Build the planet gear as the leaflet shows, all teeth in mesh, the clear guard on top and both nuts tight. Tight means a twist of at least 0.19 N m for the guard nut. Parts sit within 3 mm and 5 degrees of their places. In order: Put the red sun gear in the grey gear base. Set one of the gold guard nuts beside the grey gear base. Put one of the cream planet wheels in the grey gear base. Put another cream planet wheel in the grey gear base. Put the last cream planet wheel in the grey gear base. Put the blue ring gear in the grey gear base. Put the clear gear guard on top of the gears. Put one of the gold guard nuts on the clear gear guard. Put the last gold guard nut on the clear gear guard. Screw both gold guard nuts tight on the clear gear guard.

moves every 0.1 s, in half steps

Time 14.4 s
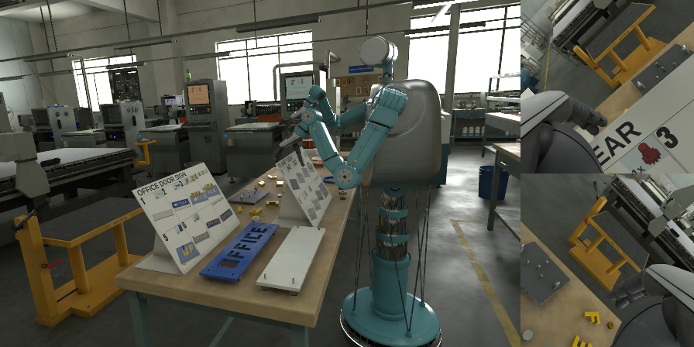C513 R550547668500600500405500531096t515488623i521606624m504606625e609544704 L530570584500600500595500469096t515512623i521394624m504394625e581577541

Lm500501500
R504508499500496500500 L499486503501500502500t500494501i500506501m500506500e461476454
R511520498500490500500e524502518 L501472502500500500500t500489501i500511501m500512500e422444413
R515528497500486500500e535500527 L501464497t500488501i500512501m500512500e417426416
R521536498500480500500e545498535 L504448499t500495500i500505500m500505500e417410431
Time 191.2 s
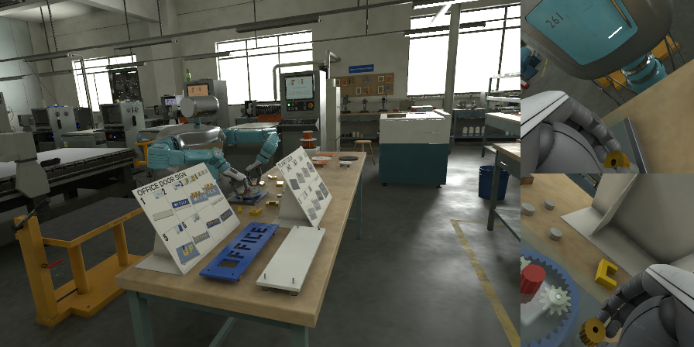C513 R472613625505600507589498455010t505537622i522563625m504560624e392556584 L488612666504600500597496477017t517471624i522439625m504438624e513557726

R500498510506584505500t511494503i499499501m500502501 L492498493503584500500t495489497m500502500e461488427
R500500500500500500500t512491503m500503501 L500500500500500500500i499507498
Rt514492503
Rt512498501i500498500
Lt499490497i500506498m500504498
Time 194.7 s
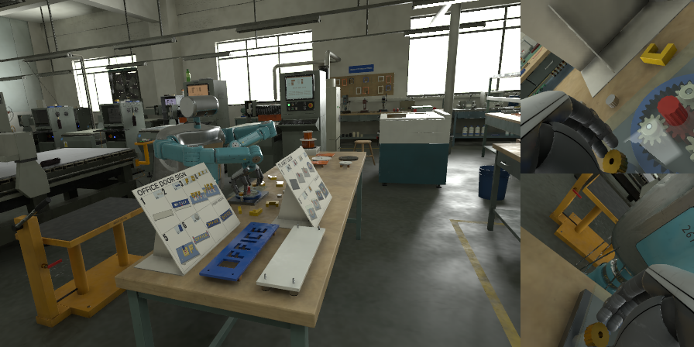C513 R473612627507599508418501558030t515525624i521569625m504569625e424559601 L488612665504600499407504537030t515476625i522430626m504431625e511546725

R496504498501514502500 L502506499500512500500
R499504498502546503500t500504500i500495500m500494500e472502478 L502506499503546500500t500494500i500506500m500505500
R500502500505580506500t500504500i500497500 L500504500504580499500t500497499i499502499m500501499e526486573
R500502500506598508500t501503499i500497499m500498499 L501504502504598499500t500490497i499505498m500502499
R500502500509602509500t502513496i500490497m500496498e421508453 L501504502504602499500t499489496i499506497m500503498e521488593
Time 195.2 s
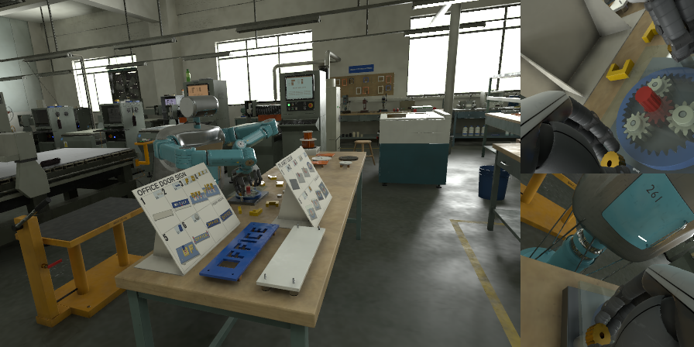C513 R472612627507600507448498585021t514528624i521564626m504563626e414560594 L487613665504600500429503571018t517469624i521437625m504435625e515545738

R500502497508602507500t504520493i500487495m500494497 L502504503504602499500t498485495i500509497m501506498
R502502499508600507500t503520494i499488496m500493497 L504502502503600500500t497480493i500510497m501508497
R503500498508584504500i499488496e426492473 L507500502503586500500t496481493i500509497m501508497e497464537
R502500496508570504500m501492497 L507500500500570500500i499509497m500509497
R502502496505562504500i499487496m501491497 L509500499500560500500t495488495m500509497
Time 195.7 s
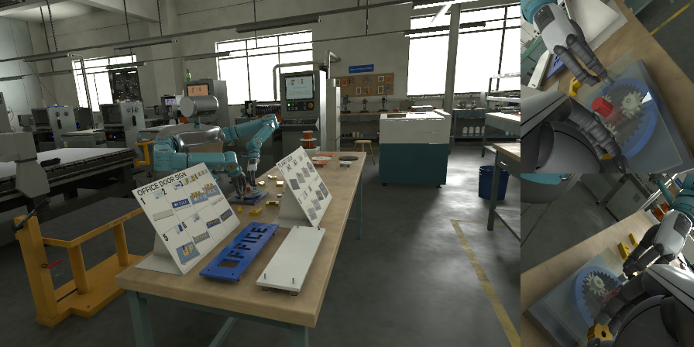C513 R472613627506600507535491593014t516533623i522561625m504563625e395559585 L486613666504600500513499599002t521459621i521446622m504437624e516538751

R503502498505560504500t501514496i499488496m501491497 L510500497502558499500t496494498i500500501m500505499e501502502
R502502496505560504500t500510497i499491497 L509498496502560499500t495501501i500496502m500502500e511544505
R502502496504560505500t500508498i499493498m500495498e468464494 L508498497500562500500t494504502e515576507
R502502496504562505500t500503500i499496499m500496499 L508500497500562500500t494507503i500495502m500500501e512584496
R502502493504562505500t500501500i499497499m500497499 L508500497500562500500t494508503m500499501e504566482
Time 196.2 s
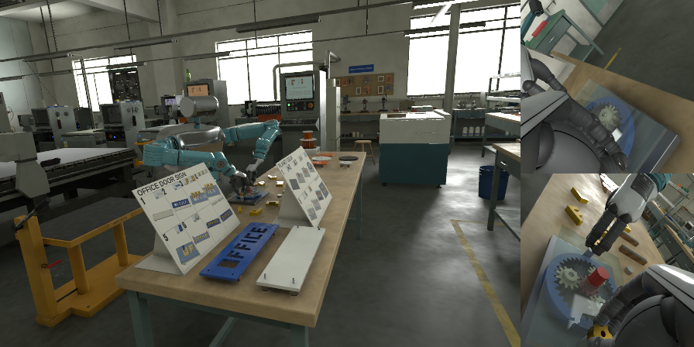C513 R472613627506600507575491565012t516535623i521560625m504562625e386552583 L486613666504600500558498581000t522457621i520444623m504440624e518549751

R501504494504562505500t500499500i500498499 L508502497502562499500t493508502i501497501m500498501
R499504496504562505500t499499500i500499499m500498499e493494500 L505502496502564499500
R499504496505568506500t499498500e495536496 L504502495503570500500i500498500
R499502496505576506500i499499500e502560496 L504502495503576500500t494500500i500500501m500501500
R500502493505586506500t500501500i499496500m500496499 L504502495502584499500t492504501i500497501m500499501
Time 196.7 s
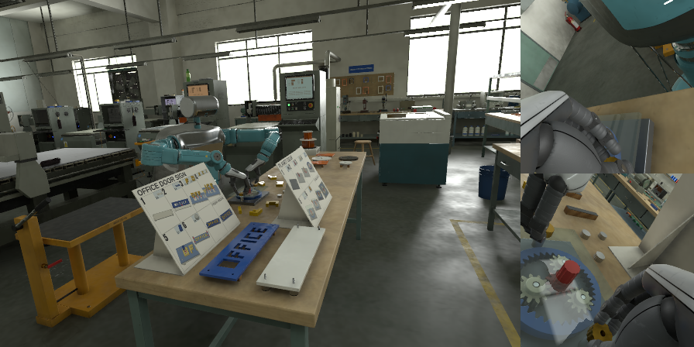C513 R472613627505600508599494512016t515532624i522562625m504563625e385554582 L487613667504600500594497534012t522466624i521440625m504439625e517557740

R500502497500496500500t501507498i499493498e500498500 L499500498500496500500t490503501
R500502500t501508498 Lt489502500i500497500m500499500
Ri499492497 Lt490498499m500499500
Rt500509498 Lt492497498m500499500
Lt493495498i500498501
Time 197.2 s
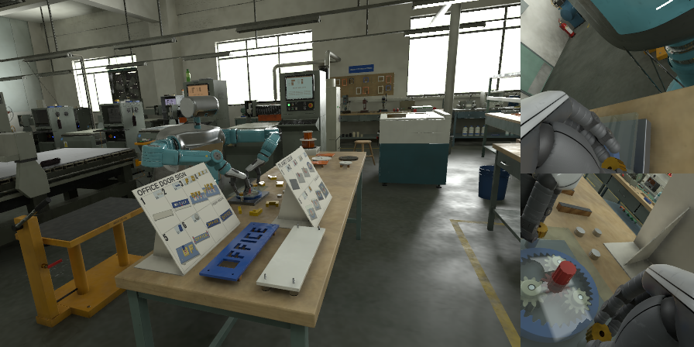C513 R472613627505600508600494506017t515531624i521563626m503562626e385553582 L487613667504600500596496529021t515474625i521438625m504438625e517557741

Rt500508498 Lt494493498
Ri500492498 Lt496492498
Rt500505499i500495499m501498499 Lt496495498i500495501m500496500
R499502498500496500500t500502500i500498500m500499500 L498502494500498500500t497498498i500490500m500493500
R498502497500490500500t500499500i499500500m500501500 L497502492500490500500t497499498i500489500
